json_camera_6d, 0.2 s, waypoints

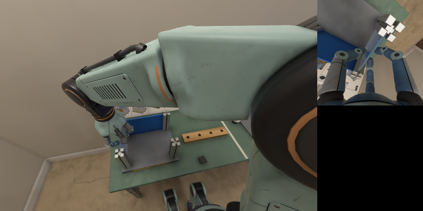R -151 123 464, 4 65 76, -98 17 -10, 25, tips 0 -20 147, 18 11 147, -18 10 147. Base. Head -12 48. Camera 574, 0 -67 -74
{"arm": {"position": [-0.151, 0.123, 0.464], "rotation": [0.197, 0.738, -0.645, -0.980, 0.174, -0.100], "gripper": 0.025, "thumb": [0.000, -0.020, 0.147], "index": [0.018, 0.011, 0.147], "middle": [-0.018, 0.010, 0.147]}, "base": [0.000, 0.000, 0.000], "head": [-0.208, 0.838]}

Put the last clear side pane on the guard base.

{"arm": {"position": [-0.148, 0.099, 0.436], "rotation": [0.197, 0.738, -0.645, -0.980, 0.174, -0.100], "gripper": 0.024, "thumb": [0.000, -0.020, 0.147], "index": [0.017, 0.010, 0.147], "middle": [-0.017, 0.010, 0.147]}, "base": [-0.001, 0.000, 0.000], "head": [-0.205, 0.838]}
